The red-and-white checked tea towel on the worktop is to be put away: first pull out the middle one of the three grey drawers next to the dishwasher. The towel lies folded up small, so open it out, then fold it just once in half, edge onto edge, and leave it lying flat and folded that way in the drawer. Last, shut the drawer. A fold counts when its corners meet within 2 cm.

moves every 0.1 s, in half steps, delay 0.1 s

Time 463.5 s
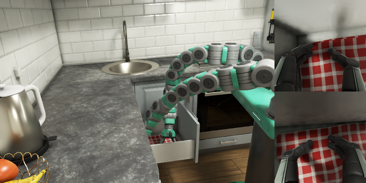C521 R539724550490589456401486494040t500472645i512528646m488528646e555599581 L480724546454588493502509600040t500529645i512472647m488472647e548615529

L494502496
L494502496
Lt500499500
hold
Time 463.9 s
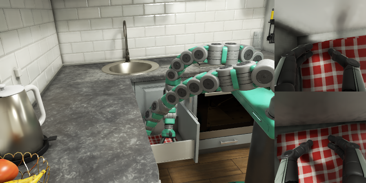C521 R539724550490589456401486494040t500471645i512528646m488528646e555599581 L479724545454588493502509600040t500530645i512472647m488472646e547615528

hold
hold
hold
Rt500497501
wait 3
L496502498t500498500
Rt500497502
L494502498
hold
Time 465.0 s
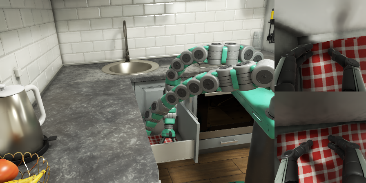C521 R539724550490589456401486494040t500471646i512528646m488528646e555599581 L479724545454589493502509600039t500529645i512472647m488472646e547615528

L494500500
Rt500496501 L496496500
R502508500 L496490502
L498484504t500501500
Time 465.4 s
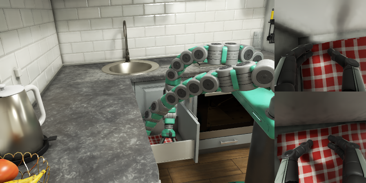C521 R539724550491589456401486494040t500472646i512528646m488528646e555599582 L478723545454588493502509600039t500528645i512472647m488472647e547614528

R502506500 L502478504
R500504500 L506476504
R500498500t500495500 L514478505e511470519
R500490502 L524482507e519470525
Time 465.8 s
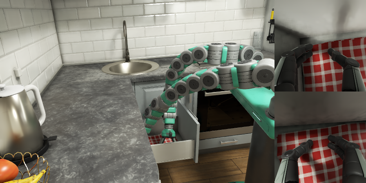C521 R539723550490589456401486494040t500471646i512528646m488528646e555599582 L479719545454588493502509600040t500529645i512472647m488472647e547610529

R496480504 L535486510e524470527
R492470508t500502499 L543492510e525476525
R487464513t500504499 L539494508e523482521
R485464515 L524496507e515488513
